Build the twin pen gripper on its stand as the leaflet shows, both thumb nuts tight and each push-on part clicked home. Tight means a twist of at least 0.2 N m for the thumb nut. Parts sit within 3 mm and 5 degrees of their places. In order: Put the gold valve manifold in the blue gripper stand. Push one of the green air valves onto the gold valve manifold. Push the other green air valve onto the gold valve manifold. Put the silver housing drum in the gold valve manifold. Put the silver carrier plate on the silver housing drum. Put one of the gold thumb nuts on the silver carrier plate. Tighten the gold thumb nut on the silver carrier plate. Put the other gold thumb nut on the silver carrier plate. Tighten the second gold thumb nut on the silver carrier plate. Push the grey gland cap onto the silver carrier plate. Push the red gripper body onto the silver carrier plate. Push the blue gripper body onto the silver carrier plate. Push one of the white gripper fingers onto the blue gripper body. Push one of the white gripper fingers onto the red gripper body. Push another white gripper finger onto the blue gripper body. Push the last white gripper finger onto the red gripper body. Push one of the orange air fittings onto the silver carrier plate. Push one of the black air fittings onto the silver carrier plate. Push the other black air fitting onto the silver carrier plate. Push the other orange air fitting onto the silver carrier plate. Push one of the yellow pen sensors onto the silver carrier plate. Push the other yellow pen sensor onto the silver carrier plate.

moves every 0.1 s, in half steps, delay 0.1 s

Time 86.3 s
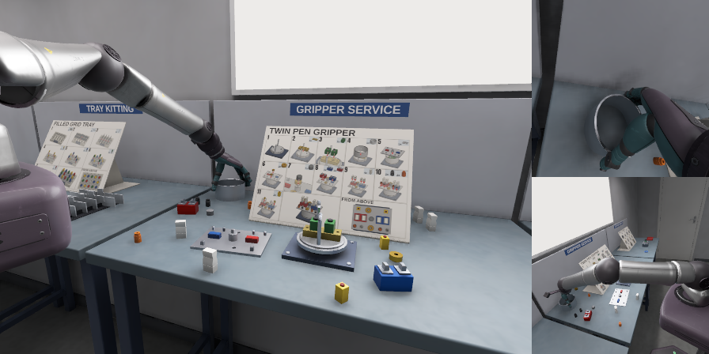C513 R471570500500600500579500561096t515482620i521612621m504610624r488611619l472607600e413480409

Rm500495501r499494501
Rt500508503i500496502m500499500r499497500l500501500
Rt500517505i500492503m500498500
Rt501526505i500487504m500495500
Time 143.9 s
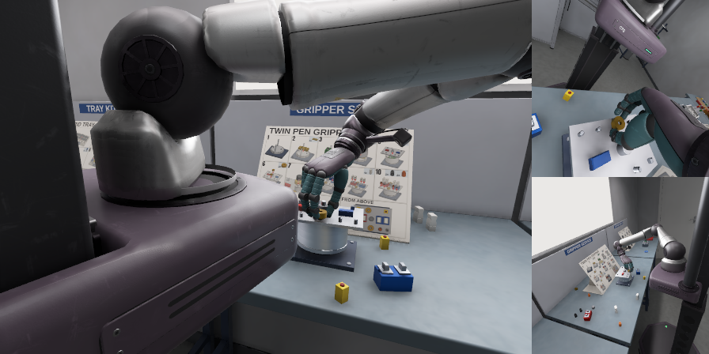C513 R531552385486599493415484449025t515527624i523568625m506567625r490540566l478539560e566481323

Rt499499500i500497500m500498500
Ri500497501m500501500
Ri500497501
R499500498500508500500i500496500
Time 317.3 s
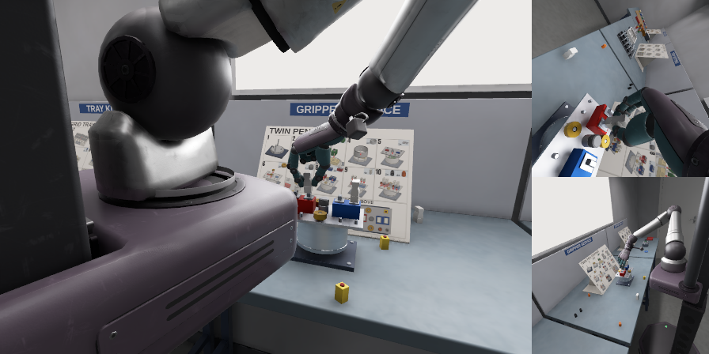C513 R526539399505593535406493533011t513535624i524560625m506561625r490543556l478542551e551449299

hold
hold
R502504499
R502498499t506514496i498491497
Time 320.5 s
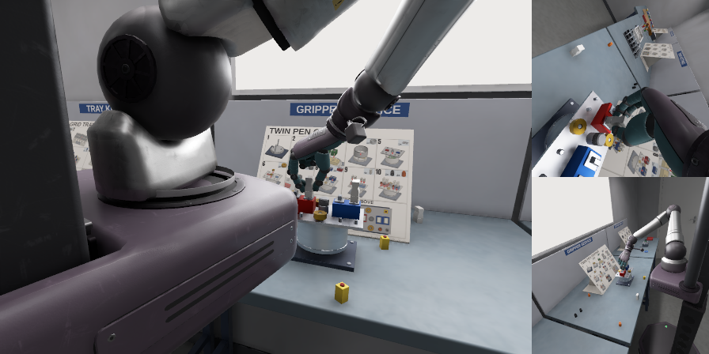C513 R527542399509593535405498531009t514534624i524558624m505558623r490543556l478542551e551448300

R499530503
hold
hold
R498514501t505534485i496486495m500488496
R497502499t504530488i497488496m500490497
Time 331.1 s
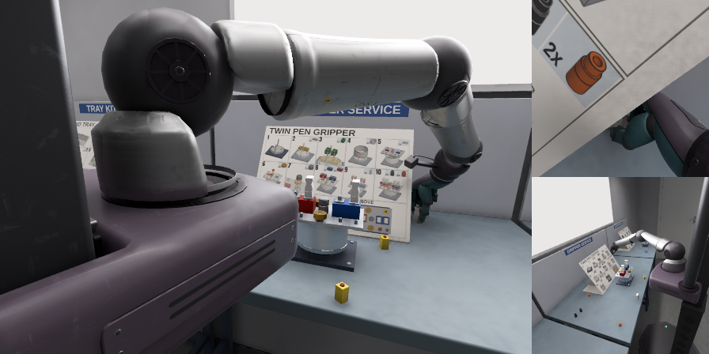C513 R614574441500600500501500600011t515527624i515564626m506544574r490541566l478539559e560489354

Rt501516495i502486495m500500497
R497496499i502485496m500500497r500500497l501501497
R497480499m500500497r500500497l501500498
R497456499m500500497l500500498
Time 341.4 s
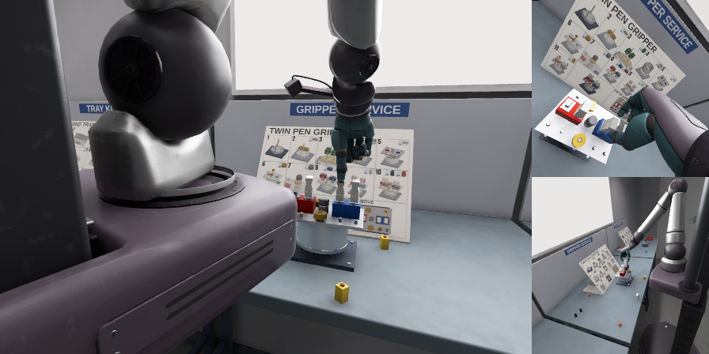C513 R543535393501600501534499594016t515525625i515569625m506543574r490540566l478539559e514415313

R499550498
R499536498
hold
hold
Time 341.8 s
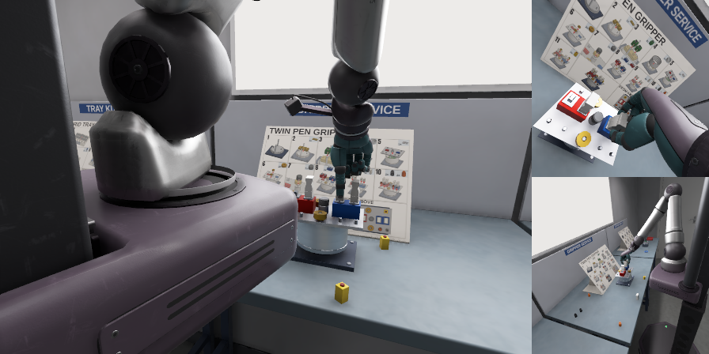C513 R543542393501600501534499594016t515525625i515569625m506543574r490540566l478539559e523419315

hold
Rt500506500i500495500
R499500498
Rt500506500i500495500
Rt500501500i500499500
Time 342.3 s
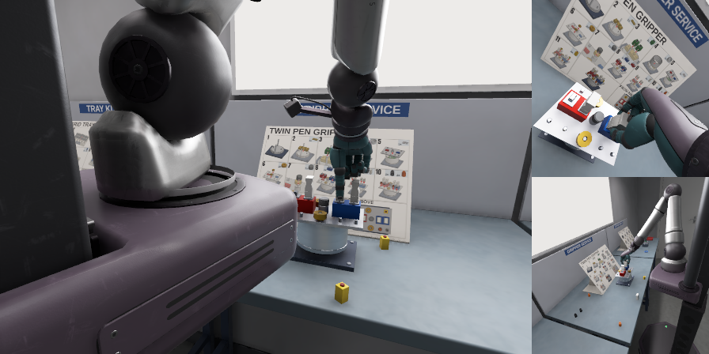C513 R543542393501600501534499594011t515529625i515566625m506543574r490540566l478539559e523419315

Rt500509498i501492498m500500499r500500499l501500499
Rt501517495i502484495m500500497r500500497l501500497
Rt502523492i503479492
Rm500500497r500500497l501500497
Ri504479493m500500497r500500497l501501498
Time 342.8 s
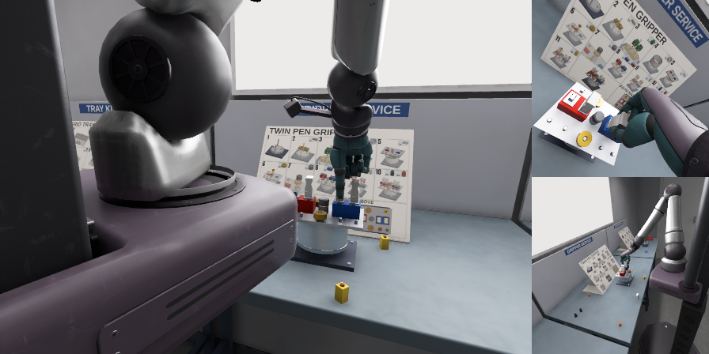C513 R543543393501600501534499594008t515531625i515564625m506543572r490540564l479539557e524420315

Rt502522492m500500497l501501498
Rm500500497r500500497l500500498
hold
Ri502479492m500500497r500501497l500500498
hold
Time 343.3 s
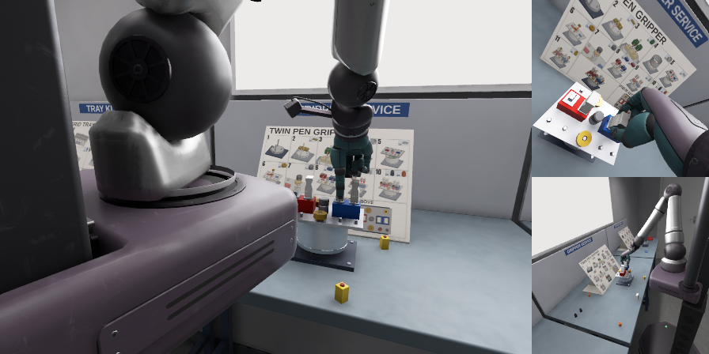C513 R543543393501600501534499594008t515531624i516564625m506543567r490540559l479539554e524420315

Rm500500497r500501498l500501498
R501496497t502521493i503481493
R501494497t502520494i503481494m500501498r499501498l500501499
Ri503482494l500501499
Rt502519494m500501499
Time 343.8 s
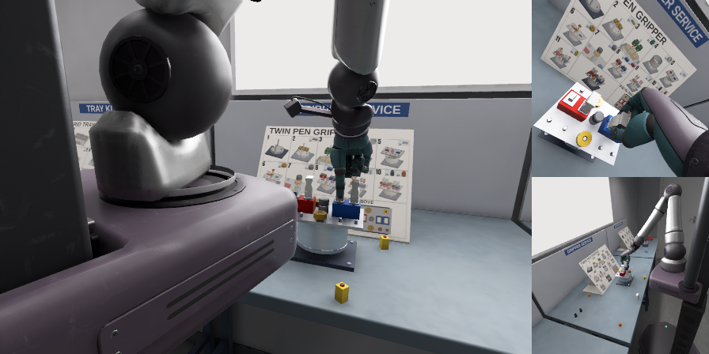C513 R543542393501600501533499594008t515531625i515564625m506544564r490541557l479541552e523420315

Rr500502499
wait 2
R499498498
Rt501514496i502487496
R499500498t500505499i500496499
Rt500499500i500501500
Rt500497500i500503500
Rt500495500i500505500
Rt500495500i500505500m500498503r500498504l500500503
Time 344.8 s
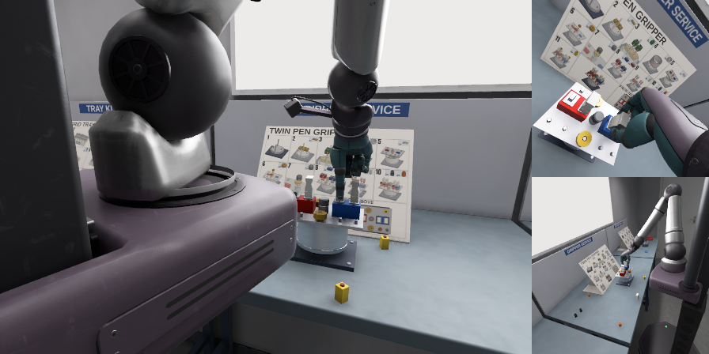C513 R543542393501600501534499594013t515528625i515566626m506545563r490543556l478541551e524420315

Ri500502500m500498507l500499503
Rt500499500i500499500m500498508r500498507l501498506
Rm500500506r500499504l500499503
Rm500500502
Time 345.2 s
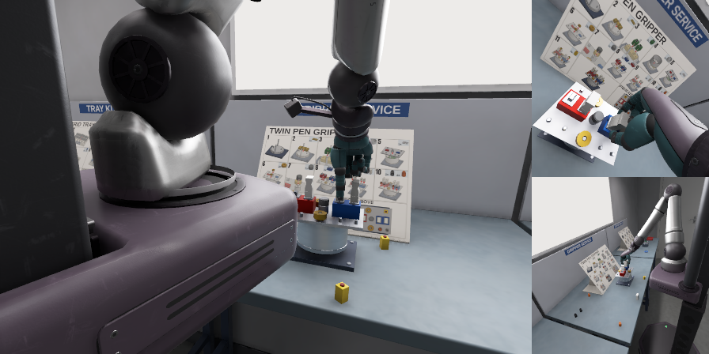C513 R543543393501600501534499594017t515524625i515569626m506542570r490541561l478540555e524420315

Rm500500502r500500502l500500502
Rm500500502r500500502
Rr500500502
Rm500501501r500500502l501500502
R499496498m500501501
R499484498500496500500
R499468498500490500500
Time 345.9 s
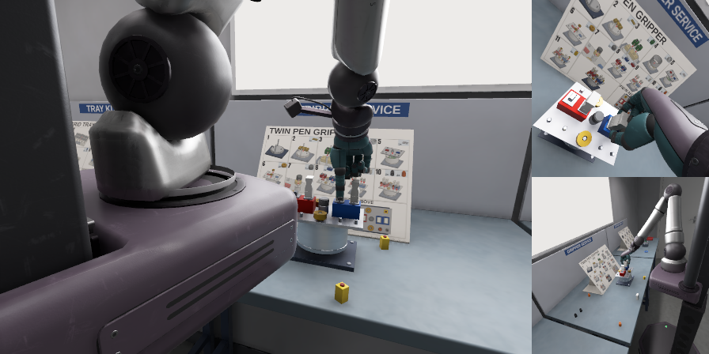C513 R543543393501600501534499594017t515524625i515569626m507543573r490541565l479540559e524420315

R499456498500476500500
R499452498500460500500t500498500i500503500
R499452498501446502500
R499454498501440502500i500502500
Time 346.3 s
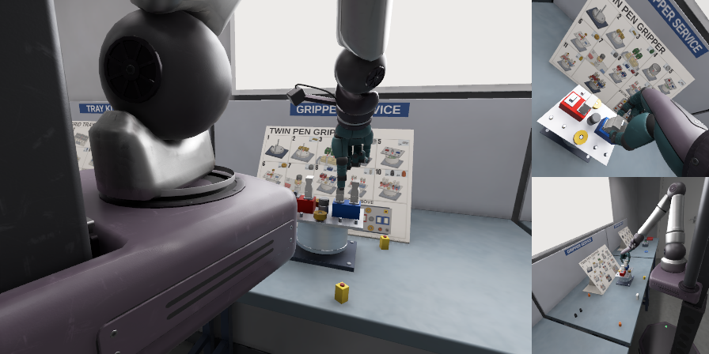C513 R543536393501600501522499597017t515524625i515569626m507543574r490541566l479540559e521418310

R501456497501442502500
R501460497500448500500l500499500
R499464498500458500500
R497470499500468500500
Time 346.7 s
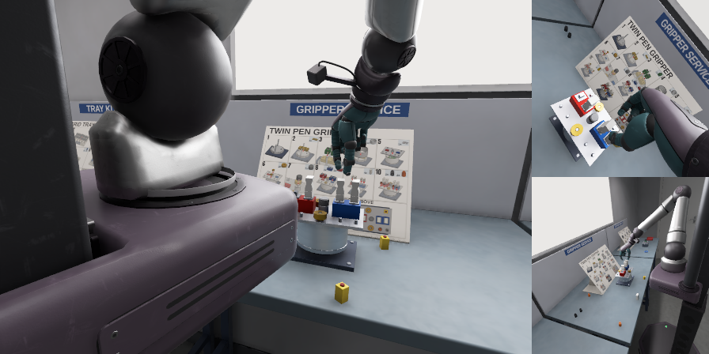C513 R543529393500600501488499599020t515522625i515571626m507543574r490541566l479539559e525423300

hold
hold
R500498500498498501500
R500498500
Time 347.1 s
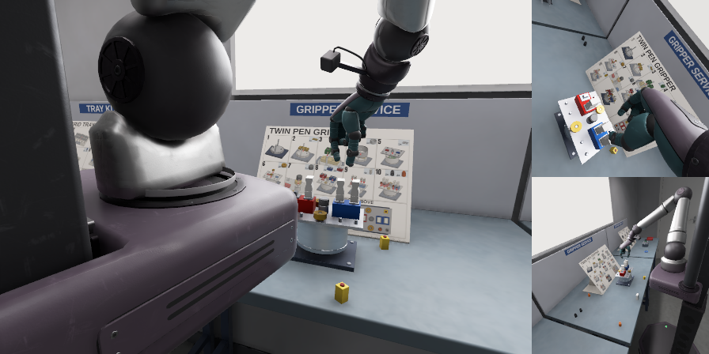C513 R543525393500600501475499597020t515522625i515571626m507543574r490541566l479539559e526425298

hold
hold
B499501500
B496506500
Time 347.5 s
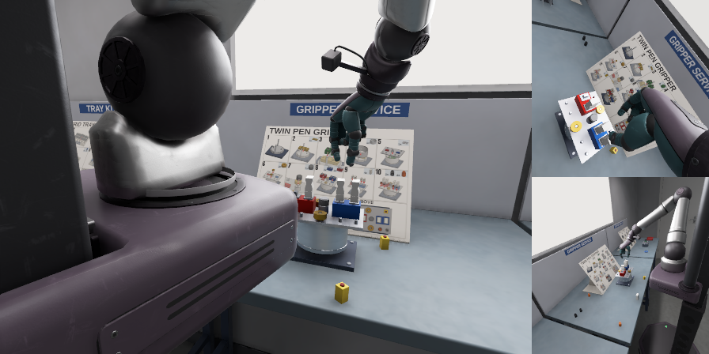C513 R543525393500600501474499597020t515522625i515571626m507543574r490541566l479539559e527424298

B489515500
B481527500
B474537500
B468545500
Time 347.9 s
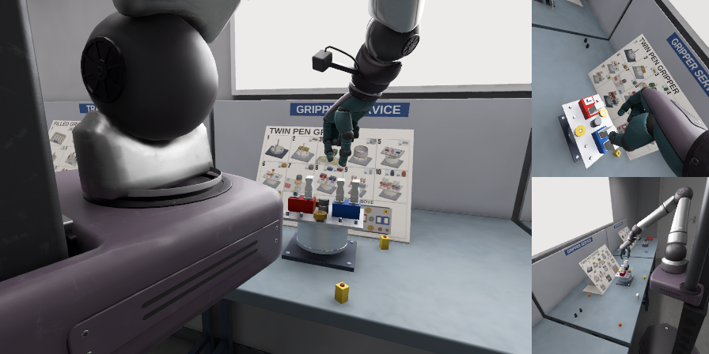C513 R537525393500600501474499597020t515522625i515571626m507543574r490541566l479539559e520424298

B464550500
B461554500
B461554500
B463552499
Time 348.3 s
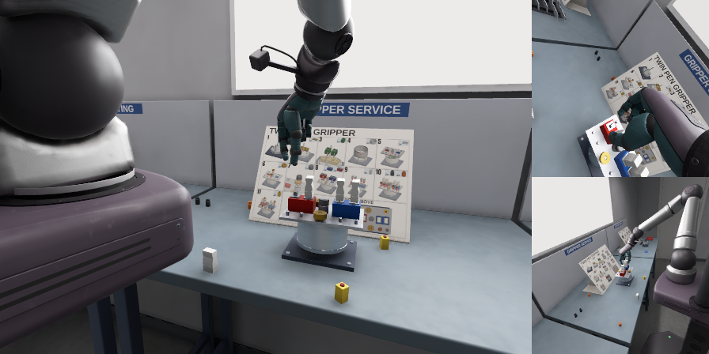C513 R512525393500600501474499597020t515522625i515571626m507543574r490541566l479539559e495424299

B467547499
B471540500
B478531500
B485520500
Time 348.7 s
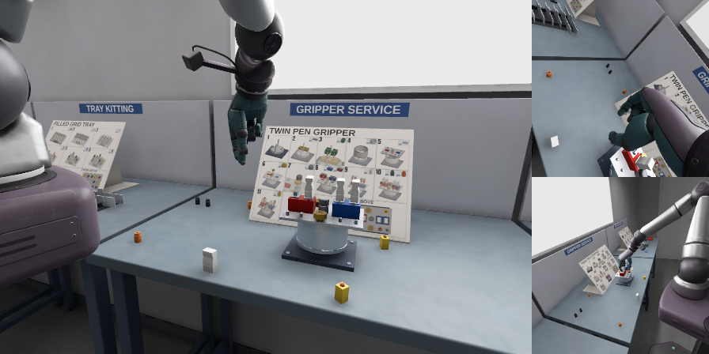C513 R487525394500600501474500597020t515522625i515571626m507543574r490541566l479539559e471424300

B493509500
hold
hold
R500500500
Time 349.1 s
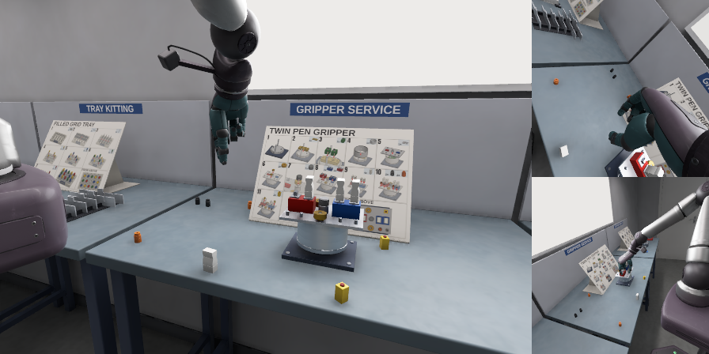C513 R481525394500600501474499597020t515522625i515571626m507543574r490541566l479539559e464424300

hold
hold
hold
hold
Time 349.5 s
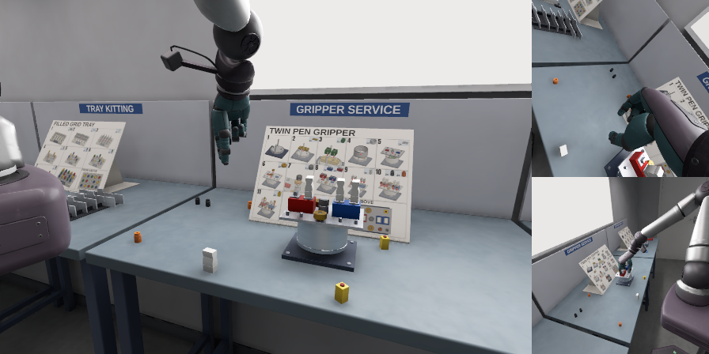C513 R481525394500600501474499597020t515522625i515571626m507543574r490541566l479539559e465424300

R495516489500492500500
R493534479500482500500
R489556465500468500500
R490568456500458500500
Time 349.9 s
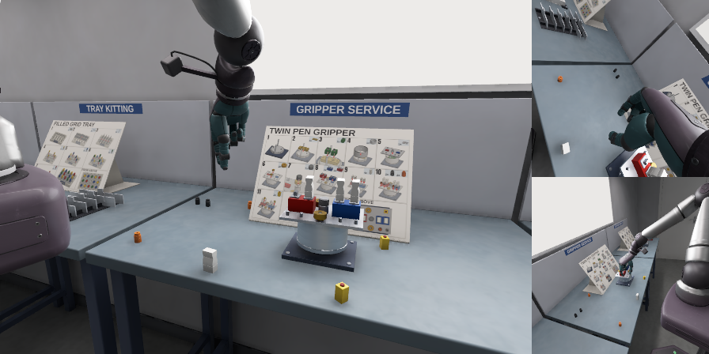C513 R480527393500600501470500596020t515522625i515571626m507543574r490541566l479539559e466426299

R488580451500444500500
R486588447500436500500
R484594448500430500500
R486594452499430498500
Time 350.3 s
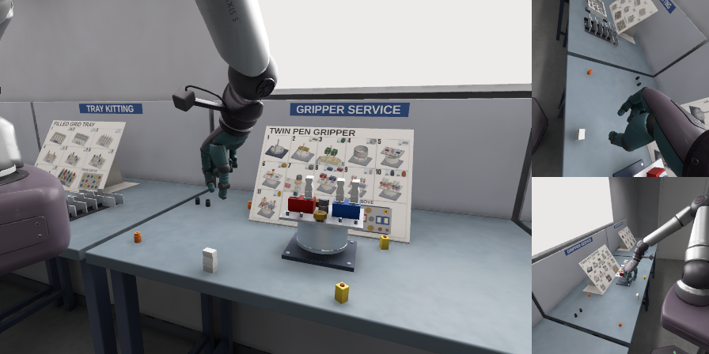C513 R478542384500600501440499580020t515522625i515571626m507543574r490541566l479539559e478438295

R486590458497436499500
R489582465497446499500
R492570475497460499500
R496554485500474500500
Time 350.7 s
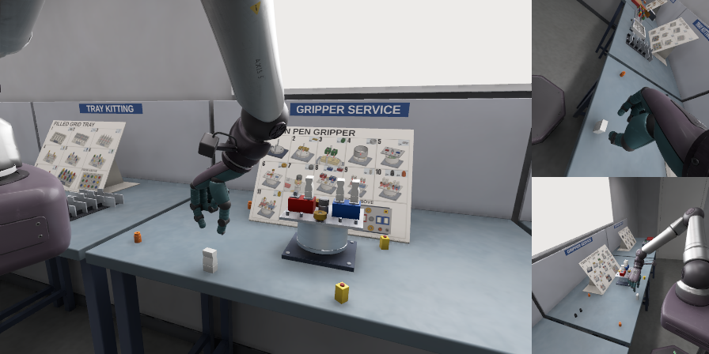C513 R476558377500600500415500552020t515522625i515571626m507543574r490541566l479539559e489451297

R496532491500486500500
hold
hold
hold
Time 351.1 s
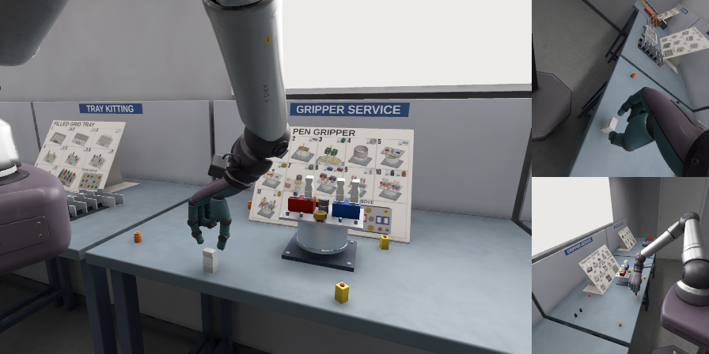C513 R476564376500600500411500545020t515522625i515571626m507543574r490541566l479539559e493456299

R496512502
R496524502
R496536502
R496540502
R497538499
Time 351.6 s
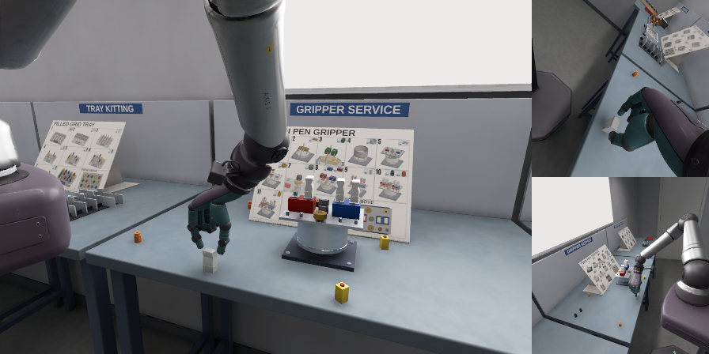C513 R476566376500600500411500545020t515522625i515571626m507543574r490541566l479539559e494458301

R497534499t500507500i500494500
R499524498
R497518499t500507500i500494500
Rt500506500i500494500
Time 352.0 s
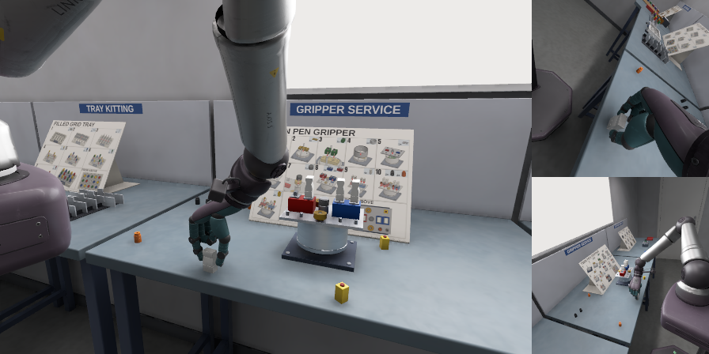C513 R476573376500600500411500545016t515525625i515569626m507543574r490541566l479539559e496463302

Ri500499500
Rt501507498i501493498
Rt501512496i502488496m500500497r500500497l501501498
Rt501517494i502483494
Rm500500497r500500497l501500497
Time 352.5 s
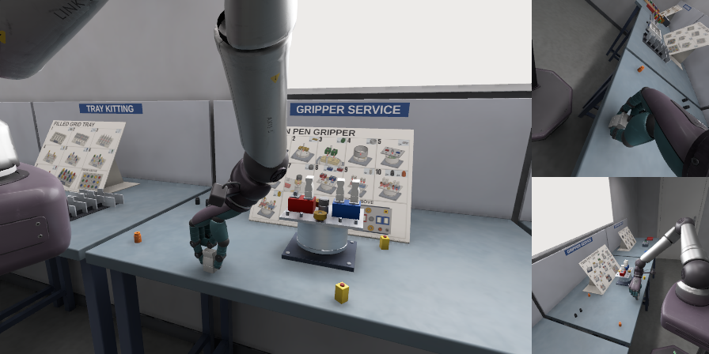C513 R476574376500600500411500545009t515530625i515565626m507543573r490541565l479539559e497463302

Rm500500497r500500497l500500497
R497496499i503484495m500500497
R499482498499504498500m500500497r500500497l500500498
R500460500499508498500m500500497r500500497l500501498
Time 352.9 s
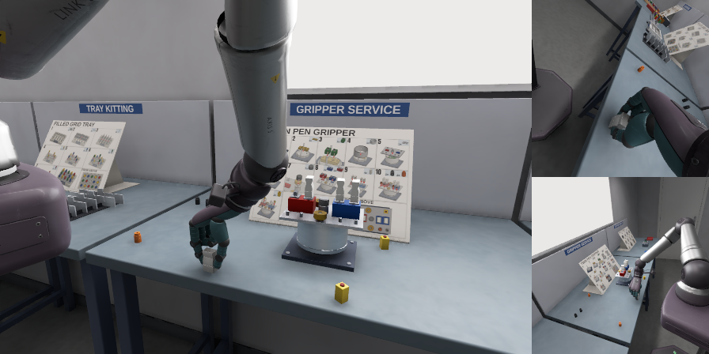C513 R476574376500600500411500545008t515531625i515564625m507543569r490541561l479539555e497463302

R505432502500522500500
R509414507500536500500t502517495m500500497r500501497l500501498
R523402514500554500500
R537400521500564500500
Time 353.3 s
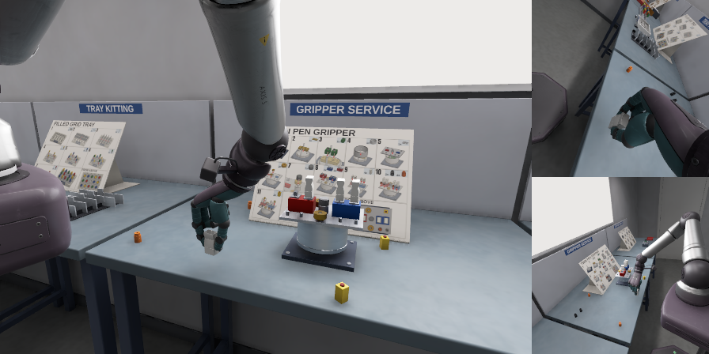C513 R477563377501600500418501557008t515531625i516564625m507544565r490541558l478541553e492456299

R552410530500572500500m500501498r499501499l500501499
R563424536502574499500
R570440542502574499500
R578452545502574499500
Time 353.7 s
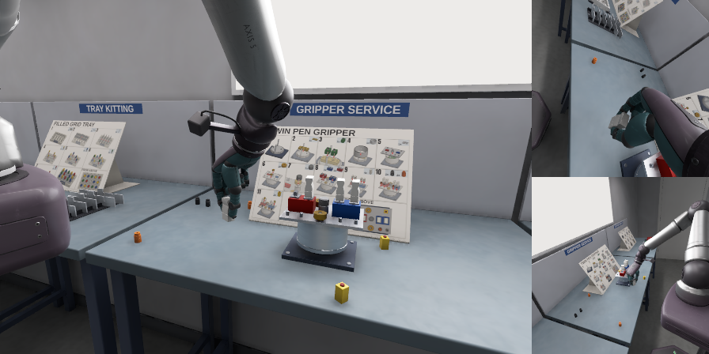C513 R486548382501600499449501586009t515531625i516564625m507544563r490542556l478542552e483443295

R583460547500574500500
R586466548500576500500
R587468550500574500500
R589470551502570499500
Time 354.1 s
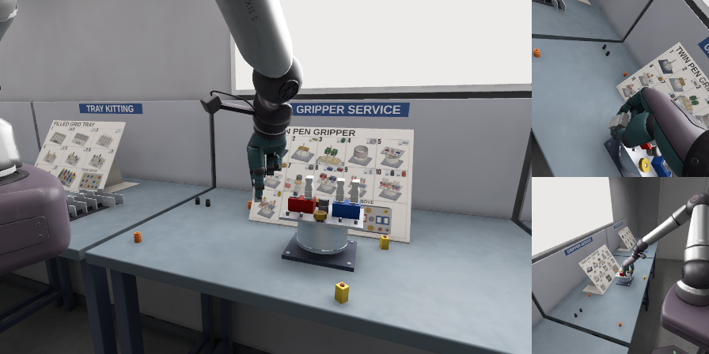C513 R501541390500600499491501600009t515531625i516564625m507545563r490542556l478542551e478435300

R587474550501562497500
R578480545501552497500
R561492537499540498500
R544502527499528498500
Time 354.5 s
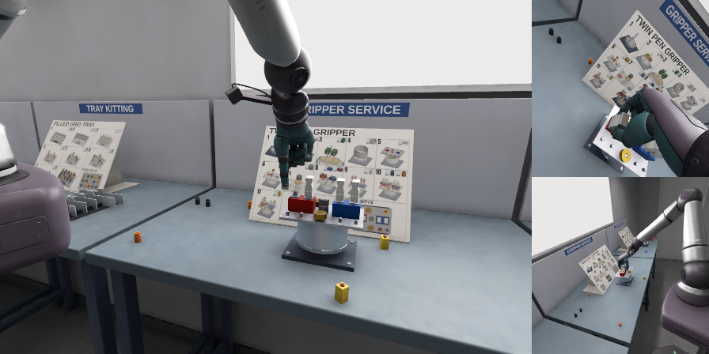C513 R515537399499600499526501596009t515531625i516564625m507545563r490542556l478542551e475429313

R525506513499516498500
hold
hold
hold
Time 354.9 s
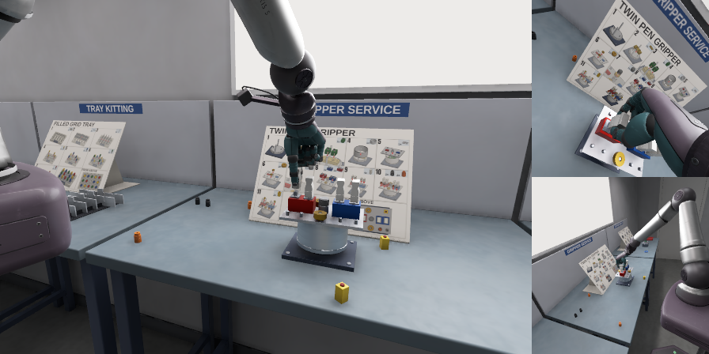C513 R520538401500600499536501593009t515531625i516564625m507545563r490542556l478542551e474428320

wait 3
R497502497
R497506497502500499500t503517495r500501499l500500499
R498510496
R498510496
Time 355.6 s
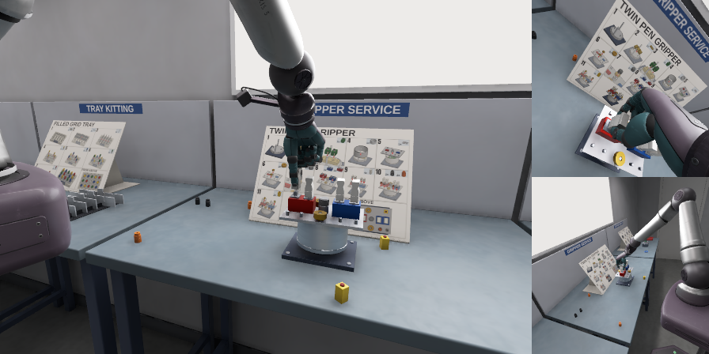C513 R520538401500600499536501593009t515531625i516564625m507545563r490542556l478542551e475429320

R499510498
R497510499
hold
hold
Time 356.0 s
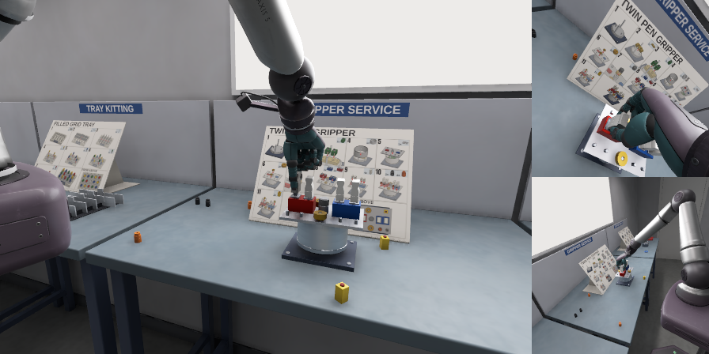C513 R520541401500600500536500593009t516531625i516564625m507545563r490543556l478542551e476430320

R499500498
hold
hold
R497500499t503521493i503480493
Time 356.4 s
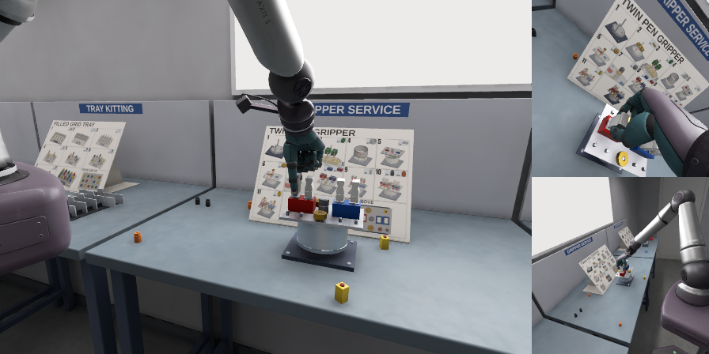C513 R520541401500600500536500593009t516531625i516564625m507545563r490543556l478542551e476430320

R497502499t502517495i502484495
R497504499t500506499i500495499
Rt500499500i500501500
Rt500497500i500503500
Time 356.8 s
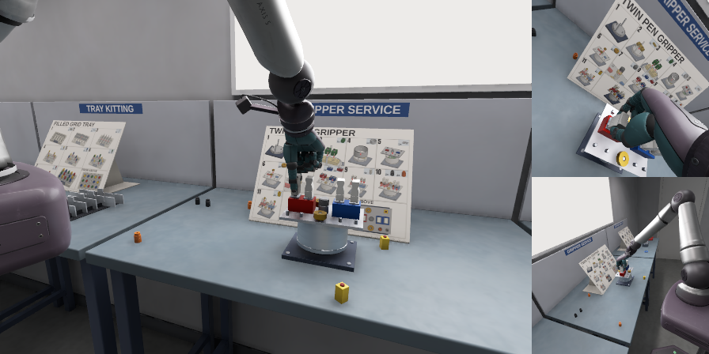C513 R520542401500600500536500593009t516531625i516564625m507545563r490543556l478542551e477430320

R499496498t500496500i500504500
R499482498i500503500
R499466498t500497500i500501500m500499502r500499502l500499501
R497452499m500499506r500498504l501499504
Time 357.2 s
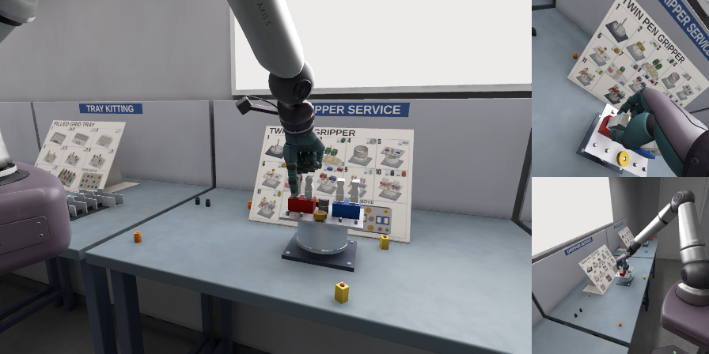C513 R520542401500600500536500593014t516527625i516568626m507545563r490543556l478542551e476430320

R497450499t499507500i499495500m499499511r500498510l501498509
R498462501t499507500
R500478500i500495500
Rt500506500i501494500
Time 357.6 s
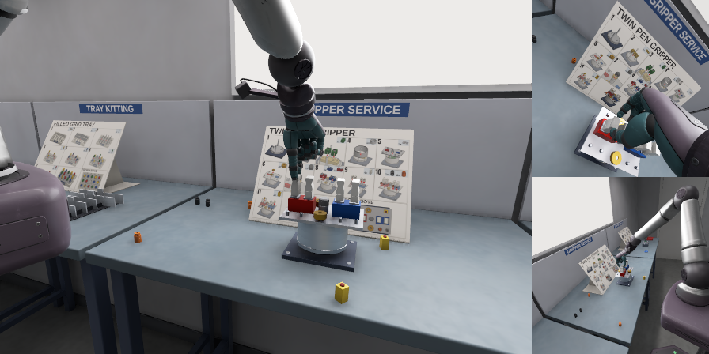C513 R520534401501600500536500593009t515530625i515566626m506543573r490540564l478539558e472426319

Rt500506500i500494500
R497500497t500506500i500494500
Rt500506500i500494500
R497502499t500506500i501494500
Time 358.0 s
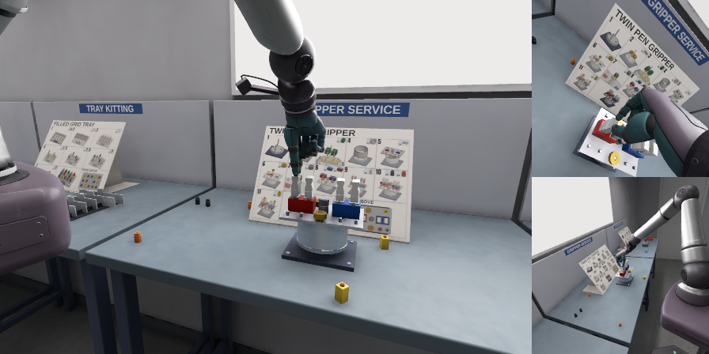C513 R520533401500600500536500593000t515537625i516559626m506543574r490541566l478539560e471426319

R499502498t500505499i501493499
Rt501509497i502491497m500500499r500500499l501500499
R499504498m500500498r500500498l501500498
R497506499t501508497m500500497r500500497l500500497
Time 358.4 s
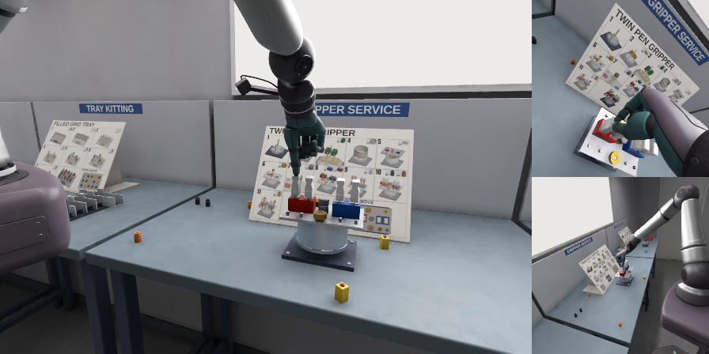C513 R520533401500600500536500593000t515541625i517552626m506543574r490541566l478539560e472426319

R497508499
R497512499m500500498r500500498
R498516501m500500498
R498520501
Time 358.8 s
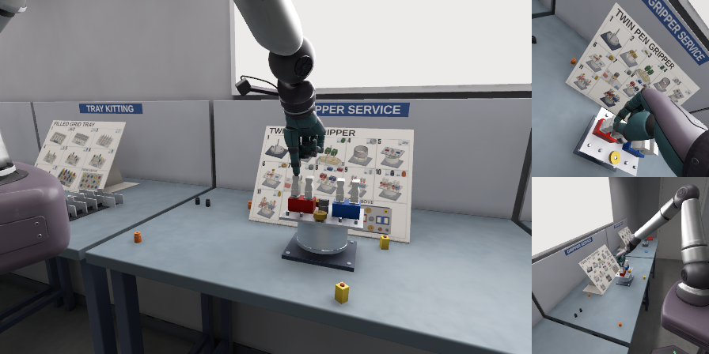C513 R520533401501600500536500593000t514542624i517553625m506543571r490541563l478539557e472426319

R499524498i500495498
Rt501510497i500495498r500501499l501501499
R499524498499500503500t502511496i501494497m500500499
Rt502514495i501495498m500501498r500501498l501501498
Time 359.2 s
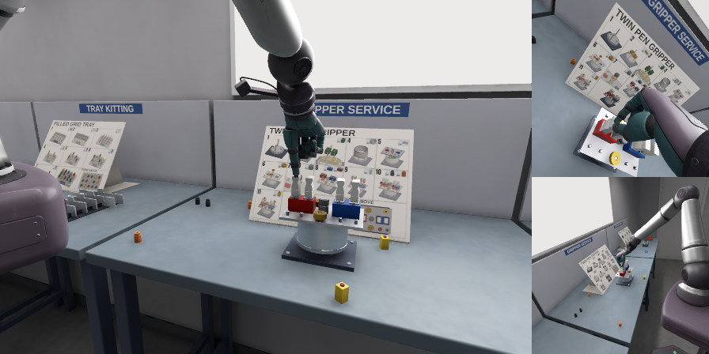C513 R520534401501600500536499593000t514538625i517550624m506543570r490541562l478540556e472427319

Rt502515495i501494498
Rt502517494i501493497m500500498r500500498
Rt502518494i501492497l500500499
R499524498t503519493i502491496m500500498r500500498l500500499
R499526498t503520492i502490495r500501498l500500499
R499528498t503521492i502489495l500500499
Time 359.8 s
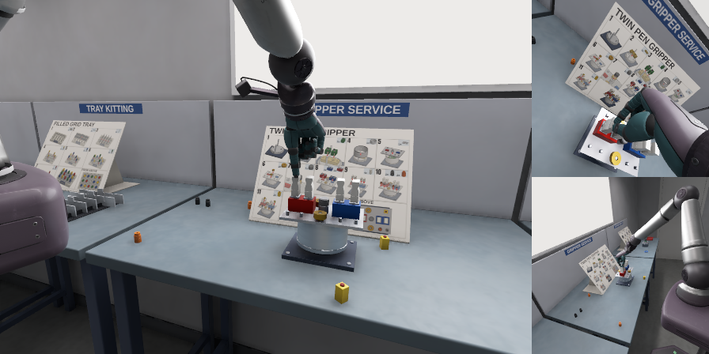C513 R520534401500600500536500593000t515538625i518549624m506544566r490541559l479541554e472427320

R497526499t503523491i502488494m500500498l500501499
R497520499t503523491i502487494r500501499l500501499
R497512499
R496502502t501514494i499494497m500500502r500500501l501499501
R496494502t500498499i497508501m500500506r500500503l501498503
